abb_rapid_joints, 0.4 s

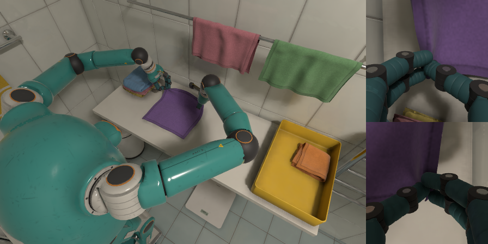R joints 88 55 -73 90 -95 58 -132, 597 -115 923, 31 32 -90, 94 5 35, 0, tips 0 -6 143, 12 2 144, -12 8 146. L joints 77 48 -55 94 -113 73 -120, 585 95 923, 36 -25 -90, -93 -5 -36, 0, tips 0 5 143, 12 -2 144, -12 -8 146. Torso joints 465. Base. Camera -9 -459 1667, 48 37 -79, 58 -81 -2
T_ROB_R: MoveAbsJ [87.9,55.4,-73.2,89.5,-95.4,58.0,-132.0], vmax, fine, tool0;
T_ROB_R: g_MoveTo 0.0;
T_ROB_R: Set_thumb [0.0,-5.8,143.3];
T_ROB_R: Set_index [11.5,2.2,143.6];
T_ROB_R: Set_middle [-11.5,8.4,146.4];
T_ROB_L: MoveAbsJ [77.0,48.1,-55.1,94.1,-112.8,73.3,-120.1], vmax, fine, tool0;
T_ROB_L: g_MoveTo 0.0;
T_ROB_L: Set_thumb [0.0,4.7,143.1];
T_ROB_L: Set_index [11.5,-2.3,143.8];
T_ROB_L: Set_middle [-11.5,-7.8,146.0];
Set_torso [464.7];
Set_base [0.0,0.0,0.0];

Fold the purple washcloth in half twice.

T_ROB_R: MoveAbsJ [88.1,56.4,-73.8,91.8,-97.0,57.1,-130.2], vmax, fine, tool0;
T_ROB_R: Set_thumb [0.0,2.1,139.3];
T_ROB_R: Set_index [11.5,-0.3,142.4];
T_ROB_R: Set_middle [-11.5,-1.6,142.4];
T_ROB_L: MoveAbsJ [75.9,48.3,-54.0,96.2,-114.7,74.0,-119.1], vmax, fine, tool0;
T_ROB_L: Set_thumb [0.0,-3.0,139.1];
T_ROB_L: Set_index [11.5,0.8,142.1];
T_ROB_L: Set_middle [-11.5,0.6,142.7];
Set_base [0.0,-0.1,0.0];
